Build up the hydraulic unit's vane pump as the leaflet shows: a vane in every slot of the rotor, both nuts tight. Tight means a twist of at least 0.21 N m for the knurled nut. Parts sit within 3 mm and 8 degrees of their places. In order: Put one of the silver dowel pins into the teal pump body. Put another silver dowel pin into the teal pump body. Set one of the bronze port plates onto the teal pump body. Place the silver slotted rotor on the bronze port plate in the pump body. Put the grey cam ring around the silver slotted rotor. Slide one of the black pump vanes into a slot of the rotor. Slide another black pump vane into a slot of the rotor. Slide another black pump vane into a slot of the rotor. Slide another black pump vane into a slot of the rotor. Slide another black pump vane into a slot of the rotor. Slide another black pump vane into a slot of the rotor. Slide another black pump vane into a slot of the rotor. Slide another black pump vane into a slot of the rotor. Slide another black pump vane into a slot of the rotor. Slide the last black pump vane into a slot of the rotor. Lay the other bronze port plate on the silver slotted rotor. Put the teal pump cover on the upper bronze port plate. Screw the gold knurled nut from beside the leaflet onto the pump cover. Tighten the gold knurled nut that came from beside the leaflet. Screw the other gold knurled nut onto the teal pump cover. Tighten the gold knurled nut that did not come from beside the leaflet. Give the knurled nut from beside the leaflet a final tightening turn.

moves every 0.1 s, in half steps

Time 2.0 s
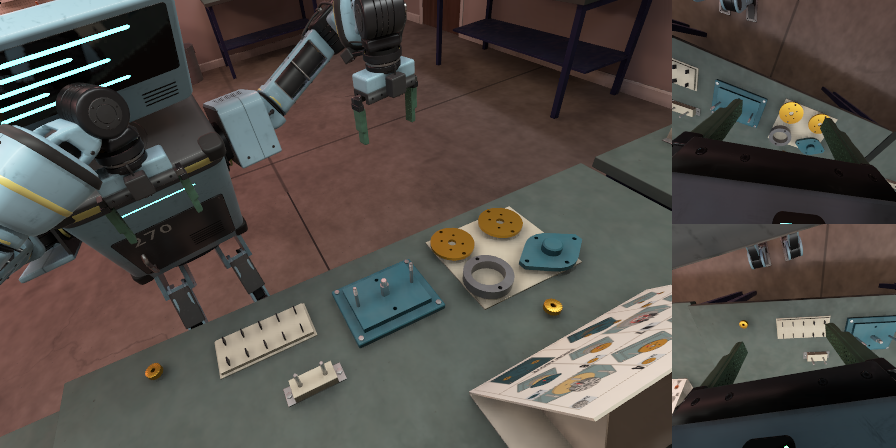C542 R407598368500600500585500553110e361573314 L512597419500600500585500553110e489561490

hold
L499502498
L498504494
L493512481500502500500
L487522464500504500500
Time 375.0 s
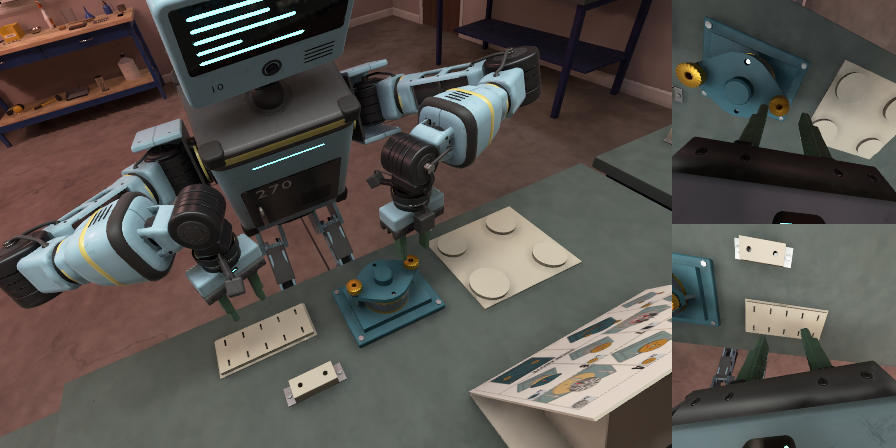C542 R438632343500600499427500431046e363592343 L516640372500600500586500550044e573582424

L490522495
L495524498
L500524500
L502522499
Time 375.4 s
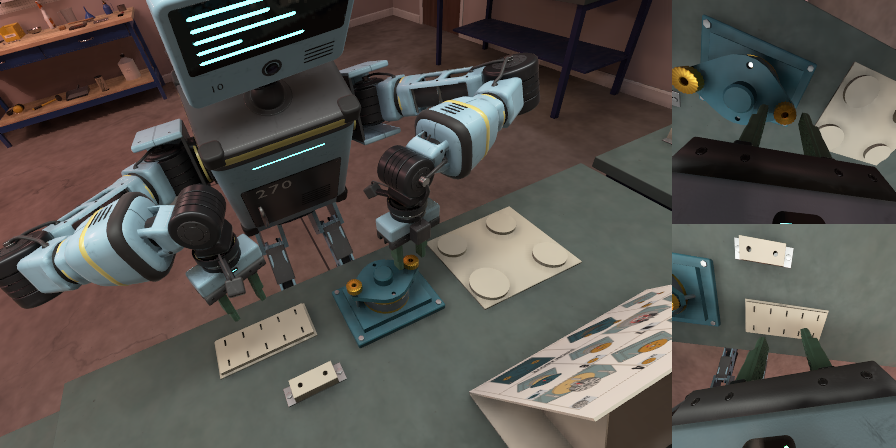C542 R438632343500600500427500431046e363592343 L514645371500600500586500550044e572584422

L502514499e500500500
L500508500
hold
hold
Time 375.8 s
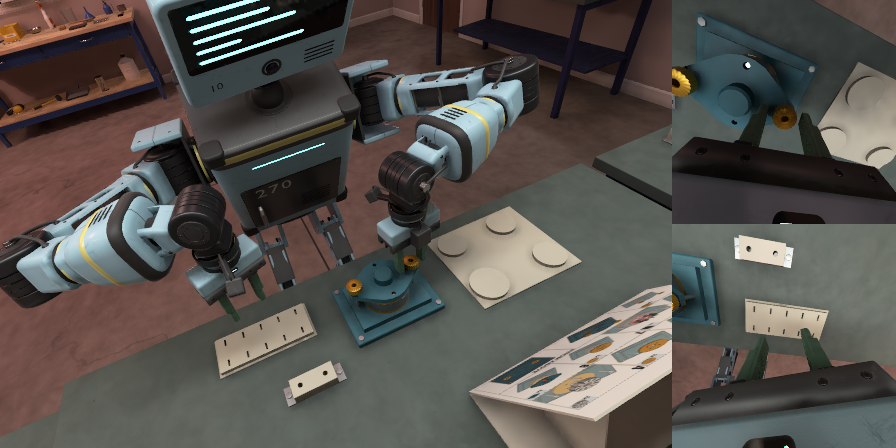C542 R438632343500600500427500431046e362591343 L515647371500600500586500550044e572584422

hold
L500500500500500500460
L500500500500500500460
L500500500500500500461
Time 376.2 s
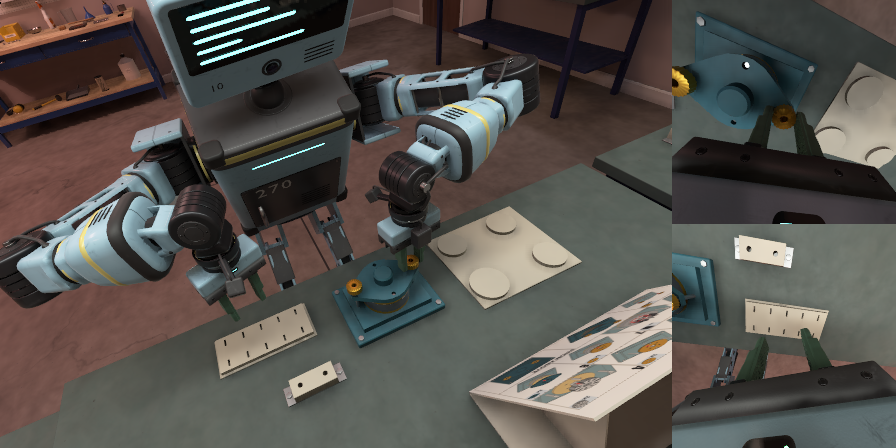C542 R438632343500600500427500431046e362591343 L515647371500600500586500550030e572584422

hold
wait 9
L497500499501506502500
L497500499500514500500
L497500499500522500500
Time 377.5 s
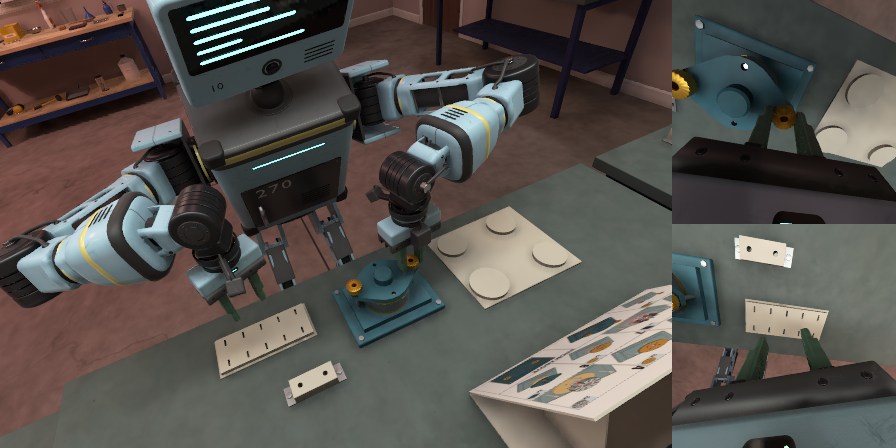C542 R438632343500600500427500431046e362591343 L515647371500600500589500546030e572585422

L497498499500528500500
L497498499500530500500
L497498499500532500500
L497498499500532500500
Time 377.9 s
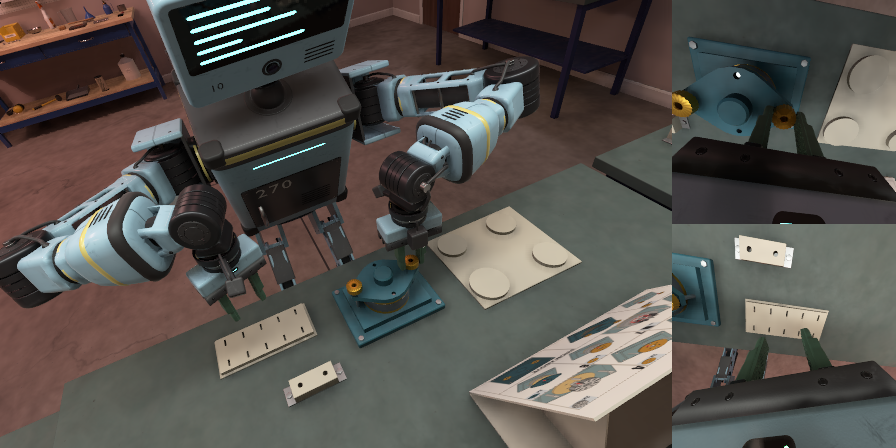C542 R438632343500600500427500431046e362591343 L515647371500600500595500530030e573586422

L497498499500532500500
L497498499500532500500
L497498499500532500500e500496500
L497498499500532500500
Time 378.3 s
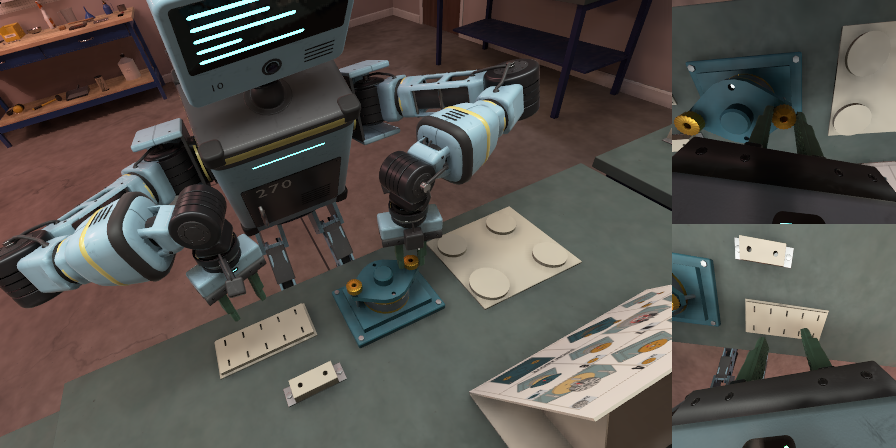C542 R438632343500600500427500431046e362591343 L515647371500600500600500505030e573586422

L497498499500532500500
L497498499500532500500
L497498499500532500500
L497498499500526500500
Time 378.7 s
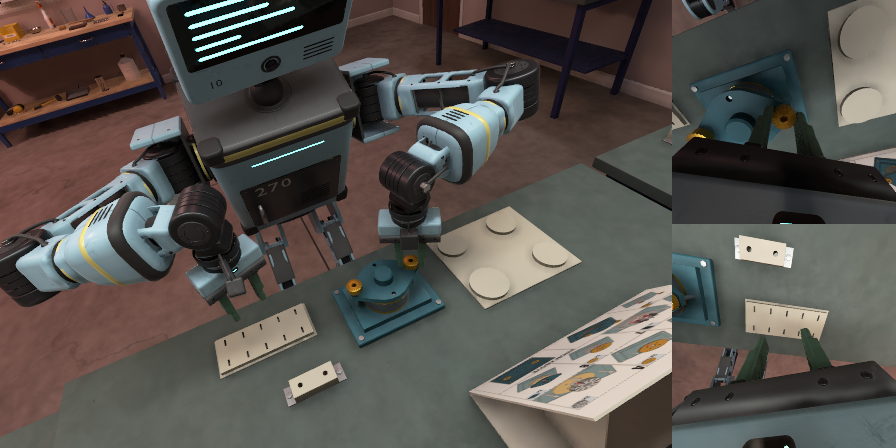C542 R438632343500600500427500431046e362591343 L515647371500600500599500483030e573587422

L497498499500520500500
hold
hold
hold
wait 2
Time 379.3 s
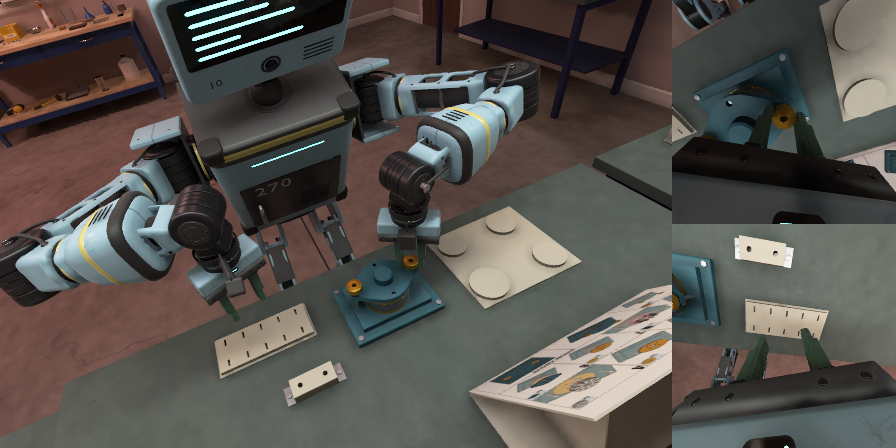C542 R438632343500600500427500431046e362591343 L515647371501600500597499476030e573587422

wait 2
L498500501500506500500
L498500501500512500500
L498500501500516500500
L497498499500518500500
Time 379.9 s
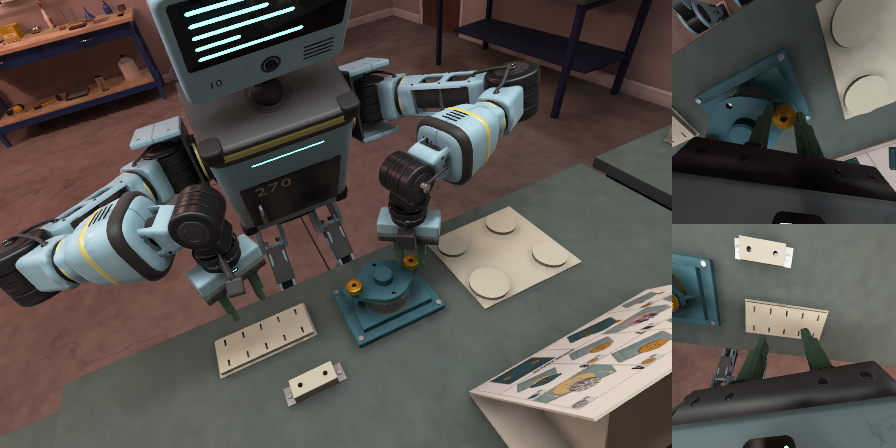C542 R438632343500600500427500431046e362591343 L515647371500600500596499471030e573587422

L497498499500520500500
L497498499500522500500
L497498499500522500500
L498498501501522502500
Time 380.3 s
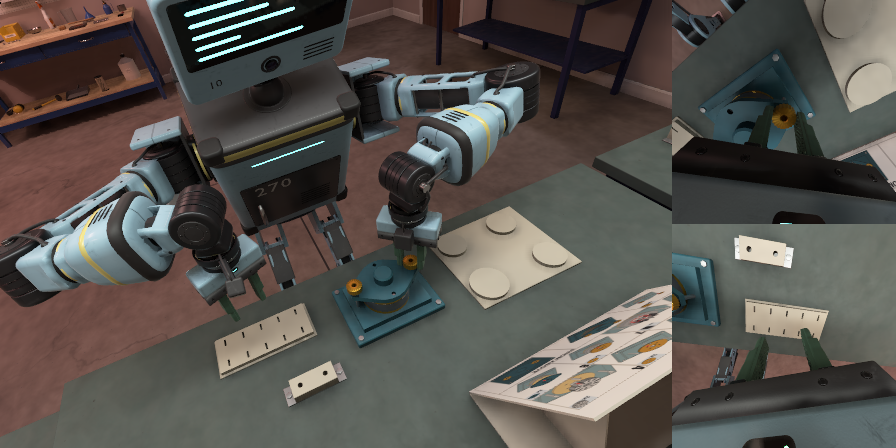C542 R438632343500600500427500431046e362591343 L515647371501600500591499459031e573588421

Re499500498 L498498501501518502500e501494502
L498498501500512500500
L500500500500508500500
hold
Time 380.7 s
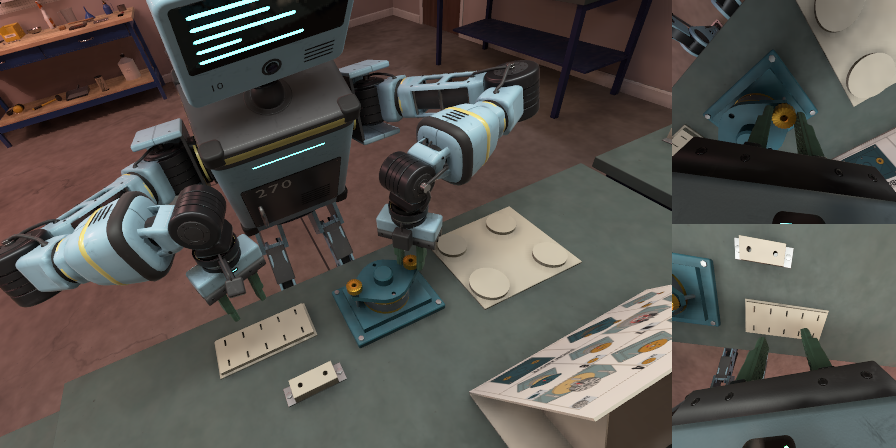C542 R438632343500600499427500431046e362591343 L515647371500600500587500451031e573587422

hold
hold
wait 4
L500498500500502500515
hold
